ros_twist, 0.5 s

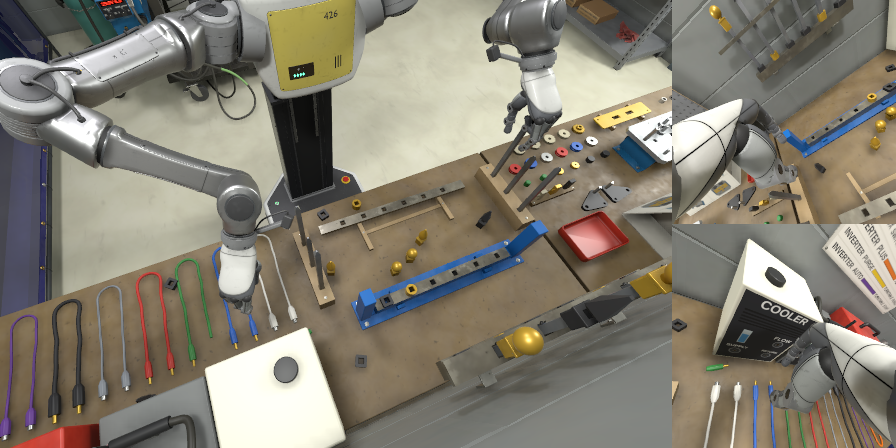R 621 -343 1023, -2 -6 -100, 87 -50 1, 27, tips 14 21 134, 17 81 135, 7 47 81, -11 43 71. L 541 333 1147, 0 0 -100, -100 0 0, 24, tips 14 -22 134, 16 -79 135, 7 -47 80, -11 -44 71. Base. Camera 881 -251 1727, -44 18 -88, 38 93 0

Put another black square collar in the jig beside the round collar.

right_twist: {linear: {x: -0.121, y: -0.160, z: -0.131}, angular: {x: 0.04, y: -0.02, z: -0.17}}
right_gripper: {position: 0.026}
right_thumb: {thumb_x: 0.000, thumb_y: 0.000, thumb_z: 0.000}
right_index: {index_x: 0.000, index_y: 0.000, index_z: 0.000}
right_middle: {middle_x: 0.000, middle_y: 0.000, middle_z: 0.000}
right_ring: {ring_x: 0.000, ring_y: 0.000, ring_z: 0.000}
left_twist: {linear: {x: 0.000, y: 0.000, z: 0.000}, angular: {x: 0.00, y: 0.00, z: 0.00}}
left_gripper: {position: 0.024}
left_thumb: {thumb_x: 0.000, thumb_y: 0.000, thumb_z: 0.000}
left_index: {index_x: 0.000, index_y: 0.000, index_z: 0.000}
left_middle: {middle_x: 0.000, middle_y: 0.000, middle_z: 0.000}
left_ring: {ring_x: 0.000, ring_y: 0.000, ring_z: 0.000}
cmd_vel: {linear: {x: 0.000, y: 0.000}, angular: {z: 0.000}}
